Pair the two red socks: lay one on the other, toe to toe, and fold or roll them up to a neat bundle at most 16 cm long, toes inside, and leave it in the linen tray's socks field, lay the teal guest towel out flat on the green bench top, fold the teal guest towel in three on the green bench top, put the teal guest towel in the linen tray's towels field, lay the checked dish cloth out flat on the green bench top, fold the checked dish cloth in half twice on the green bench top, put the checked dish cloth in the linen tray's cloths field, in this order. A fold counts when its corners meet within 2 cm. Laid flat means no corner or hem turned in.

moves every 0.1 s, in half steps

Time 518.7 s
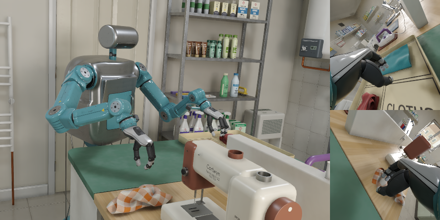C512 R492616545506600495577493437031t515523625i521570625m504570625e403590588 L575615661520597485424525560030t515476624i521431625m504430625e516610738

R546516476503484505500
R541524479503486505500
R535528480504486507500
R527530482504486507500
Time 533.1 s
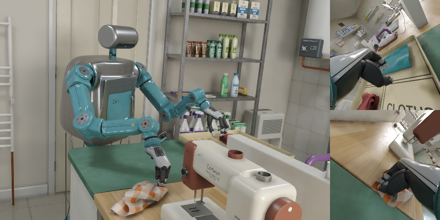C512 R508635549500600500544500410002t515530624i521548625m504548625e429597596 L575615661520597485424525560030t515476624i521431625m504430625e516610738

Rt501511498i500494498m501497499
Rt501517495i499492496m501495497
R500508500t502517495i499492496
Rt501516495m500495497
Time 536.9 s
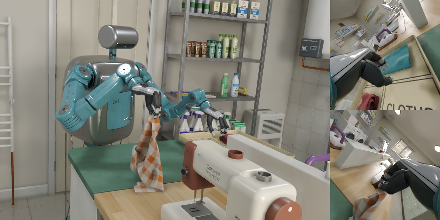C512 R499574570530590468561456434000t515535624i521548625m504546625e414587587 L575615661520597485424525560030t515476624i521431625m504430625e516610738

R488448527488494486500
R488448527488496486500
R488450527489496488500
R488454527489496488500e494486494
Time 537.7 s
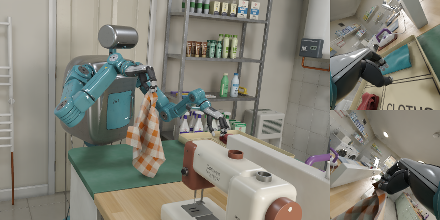C512 R494552582549574454554433449000t515535624i521548625m504546625e413583586 L575615661520597485424525560030t515476624i521431625m504430625e516610738

R490474515493498492500
hold
hold
hold
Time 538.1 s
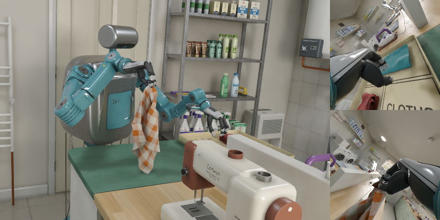C512 R493548584552571452552430452000t515535624i521548625m504546625e413582585 L575615661520597485424525560030t515476624i521431625m504430625e516610738

hold
hold
hold
hold
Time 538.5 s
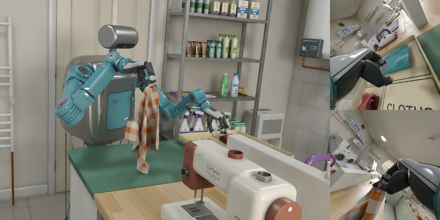C512 R493548584552571452552430452000t515535624i521548625m504546625e413582585 L575615661520597485424525560030t515476624i521431625m504430625e516610738

hold
hold
hold
hold
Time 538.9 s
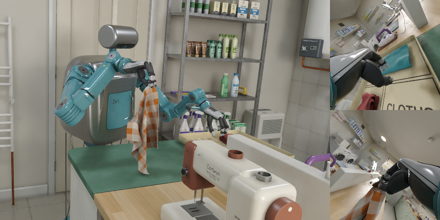C512 R493549584552571452552430452000t515535624i521548625m504546625e413582585 L575615661520597485424525560030t515476624i521431625m504430625e516610738

hold
hold
hold
hold
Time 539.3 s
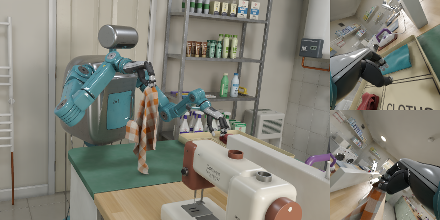C512 R493549584552571452552430452000t515535624i521548625m504546625e413582585 L575615661520597485424525560030t515476624i521431625m504430625e516610738

hold
hold
hold
hold
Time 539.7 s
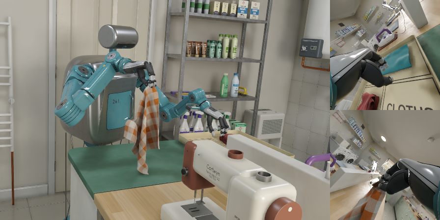C512 R493549584552571452552430452000t515535624i521548625m504546625e413582585 L575615661520597485424525560030t515476624i521431625m504430625e516610738

hold
hold
hold
hold
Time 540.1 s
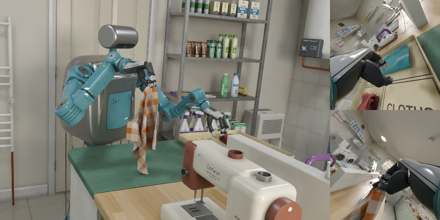C512 R493549584552571452552430452000t515535624i521548625m504546625e413582585 L575615661520597485424525560030t515476624i521431625m504430625e516610738

hold
hold
hold
hold
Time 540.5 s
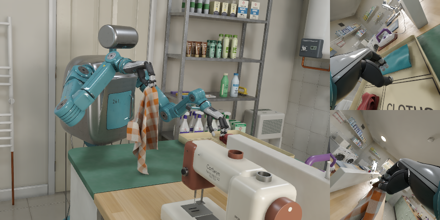C512 R493549584552571452552430452000t515535624i521548625m504546625e413582585 L575615661520597485424525560030t515476624i521431625m504430625e516610738

hold
hold
hold
hold
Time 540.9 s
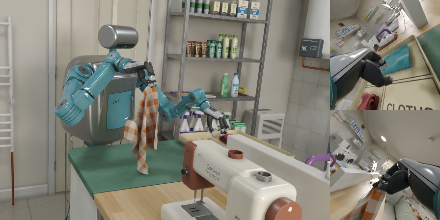C512 R493549584552571452552430452000t515535624i521548625m504546625e413582585 L575615661520597485424525560030t515476624i521431625m504430625e516610738

hold
hold
hold
hold
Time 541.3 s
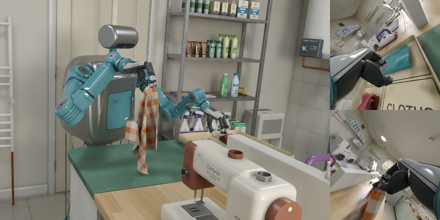C512 R493549584552571452552430452000t515535624i521548625m504546625e413582585 L575615661520597485424525560030t515476624i521431625m504430625e516610738

hold
hold
hold
hold
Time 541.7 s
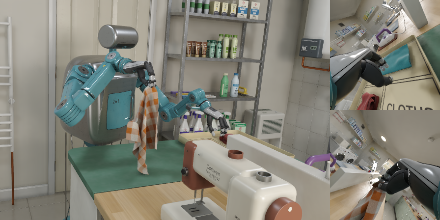C512 R493549584552571452552430452000t515535624i521548625m504546625e413582585 L575615661520597485424525560030t515476624i521431625m504430625e516610738

L491496526499502498500e510506538
L485494550495506496500
L482496561495508496500e500520573
L482496561495508496500
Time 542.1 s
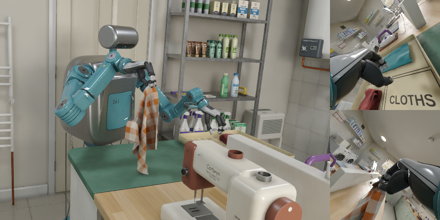C512 R493548584552571452552430452000t515535624i521548625m504546625e413582585 L573614669522596482427529562030t515476624i521431625m504430625e517612749

R500500500 L482494558495508496500
L483494556495506496500
L483494556495506496500
L481496557495508496500
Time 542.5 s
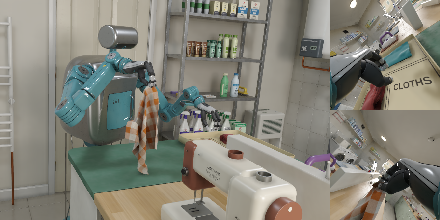C512 R493549584552571452552430452000t515535624i521548625m504546625e414582585 L570613680524594477430533564030t515476624i521431625m504430625e515616762

L481494557497508495500
L482494558497506495500
L482494558495506496500
L482496558495508496500
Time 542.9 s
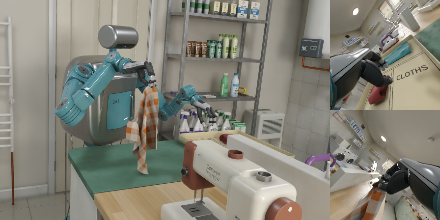C512 R493548584552571452552430452000t515535624i521548625m504546625e414582585 L566611694527592472436539566030t515476624i521431625m504430625e510617777

L482498558495508496500
L485498555495506496500
L491500533
hold
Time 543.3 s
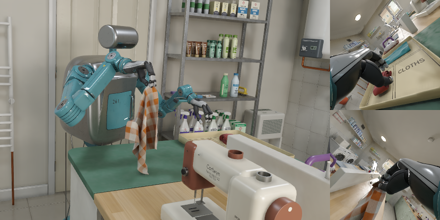C512 R493548584552571452552430452000t515535624i521548625m504546625e414582585 L563610704528590468440543568030t515476624i521431625m504430625e505616789

hold
hold
L501500502
hold
R503500501 L500500500 B500500499
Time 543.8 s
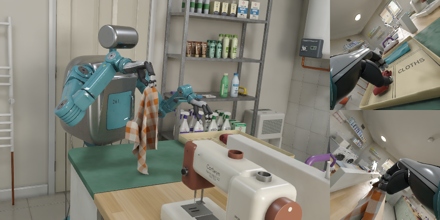C512 R493548584552571452552430452000t515535624i521548625m504546625e414582585 L563610704528591468440542568030t515476624i521431625m504430625e505616789

R506500503500498500500 B500500497
R507500505 B500500496
R510500506500498500500 B500500495
R513500506500496500500 B500500493
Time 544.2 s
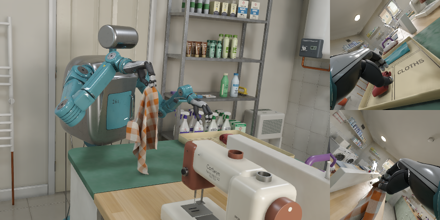C512 R493548584552571452552430452000t515535624i521548625m504546625e414582586 L563611703528591468441542568030t515476624i521431625m504430625e506616788

R517500509500496500500 B500500491
R518500510500496500500 B500500490
R521500511500496500500 B500500489
R523500514500494500500 B500500488
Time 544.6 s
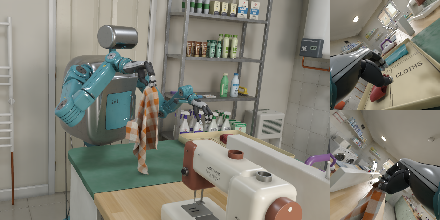C512 R493548584552571452552430452000t515535624i521548625m504546625e413582586 L562611698527591467443542570030t515476624i521431625m504430625e508616786

R524500516500494500500 B500500486
R527500516500494500500 B500500485
R530500516500494500500 B500500484
R531500518499492498500 B500500483
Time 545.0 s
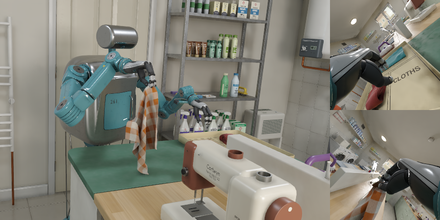C512 R493548584552571452552430452000t515535624i521548625m504546625e413583588 L561611692525591466446542573030t515476624i521431625m504430625e511616781

R532500519499492498500 B500500482
R534500520500492500500 B500500481
R535498521500492500500 B500500480
R538500521500492500500 B500500479
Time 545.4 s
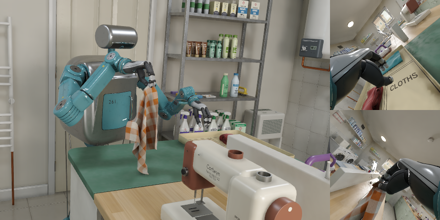C512 R493548583552571452552429452000t515535624i521548625m504546625e411583590 L559611683523591465450542576030t515476624i521431625m504430625e515616776

R540500522500490500500 B500500479
R540500524500490500500 B500500478
R540500526500490500500e529494507 B500500477
R544500526500490500500 B500500477
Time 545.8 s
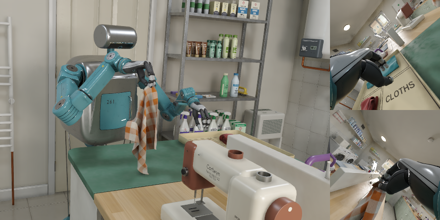C512 R492548583552571452552430452000t515535624i521548625m504546625e409583592 L557611674521591463456542579030t515476624i521431625m504430625e518616769

R544500525501490499500 B500500477
R543500526500490500500 B500500476
R542500526499490499500 B500500476
R542500525499490499500 B500500476
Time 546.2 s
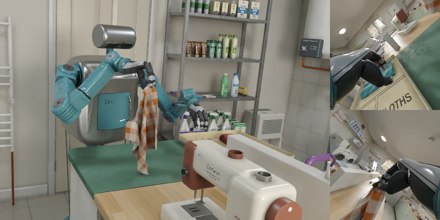C512 R492548583552571452552429452000t515535624i521548625m504546625e407582594 L553611664518591462462542582030t515476624i521431625m504430625e522616762

R543500525500490500500 B500500476
R545500525500490500500 B500500476
R544498526501490499500 B500500476
R542500525500490500500 B500500476
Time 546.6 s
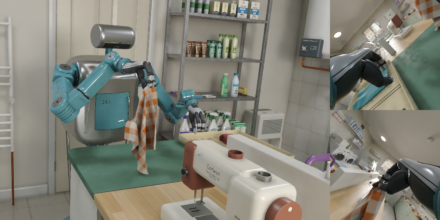C512 R492548583552571452552429452000t515535624i521548625m504546625e405582597 L549611654515591460468542585030t515476624i521431625m504430625e525616754

R542500524500490500500e526492506 B500500477
R541500525500492500500 B500500478
R540500523500492500500 B500500478
R541500523500490500500 B500500478
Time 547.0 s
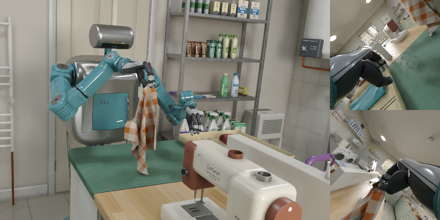C512 R492548583551571452552430451000t515535624i521548625m504546625e403581600 L544611645512591459474542587030t515476624i521431625m504430625e527616746

R538500522500490500500 B500500479
R536500522500492500500 B500500480
R534498520498492499500 B500500481
R533500519498492499500 B500500481
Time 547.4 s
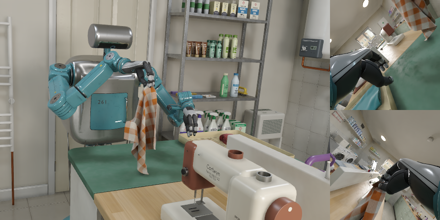C512 R492548583551571452552430452000t515535624i521548625m504546625e401580603 L539611637510591459480542588030t515476624i521431625m504430625e529616740

R532500517501494498500 B500500482
R530500516501494498500 B500500484
R528500516500494500500 B500500485
R525500517500494500500 B500500486
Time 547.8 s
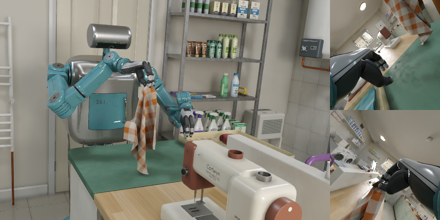C512 R491548583552571452551429451000t515535624i521548625m504546625e400580605 L535611632508591458484542589030t515476624i521431625m504430625e530616734

R523500513500494500500 B500500487
R521500511500494500500e508490502 B500500489
R519500510 B500500490
R515500510500496500500 B500500491
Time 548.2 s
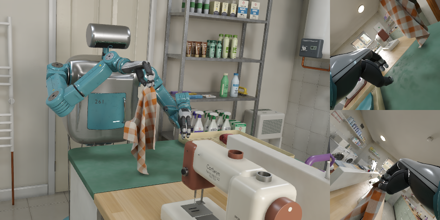C512 R491548583551571452551429451000t515535624i521548625m504546625e398578607 L531610627506591458487542590030t515476624i521431625m504430625e530616730

R512500508 B500500493
R511500505500498500500 B500500494
R509500504 B500500496
R505500503 B500500497
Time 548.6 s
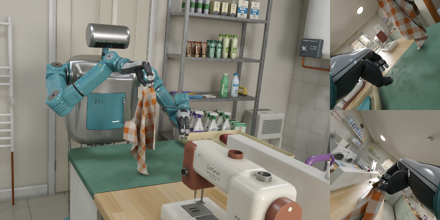C512 R491549583551571452551429451000t515535624i521548625m504546625e398578608 L530611625505591458489542590030t515476624i521431625m504430625e530616728

hold
hold
hold
hold
R499490502e509502509 L500490500e505486503
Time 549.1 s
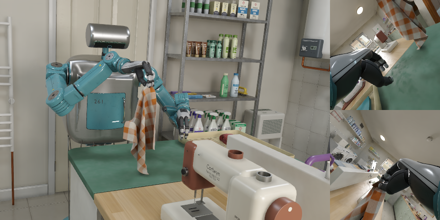C512 R491548582551571452551429451000t515535624i521548625m504546625e398578608 L529610625505591458489542590030t515476624i521431625m504430625e530616728

R499474502e518498522 L499474502e510466507
R498456504e522486528 L499458502e512450508
R498448504498500499500e521476530 L499448502e511444505
R500450500e518470527 L500448500e509444504
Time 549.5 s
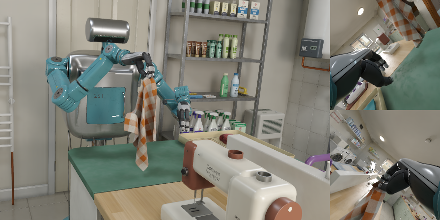C512 R491538583552570451551429452000t515535624i521548625m504546625e402575613 L529600625505590458489543590030t515476624i521431625m504430625e533606728

R501456498e513468524 L500456500500500500500e506448505
R501460498e511470523 L500460500e504450506
R501460498e513470524 L500460500e504450506
R501468498e512474526 L501468498e501452507
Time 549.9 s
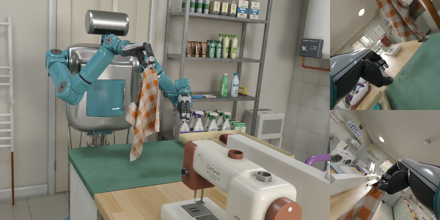C512 R491529583552570451551429452000t515535624i521548625m504546625e405568618 L529592625505590458489543590030t515476624i521431625m504430625e534595729

R501482498e510486525 L501482498e499462511
R501498498 L500496500
R501502498502502501500
hold
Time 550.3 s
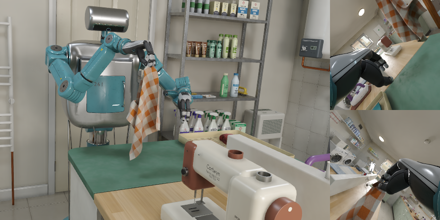C512 R491529582551571451551430451000t515535624i521548625m504546625e406567621 L529591625505591458489542590030t515476624i521431625m504430625e534590731

R500496500500500500500
L500498500
hold
R500500500
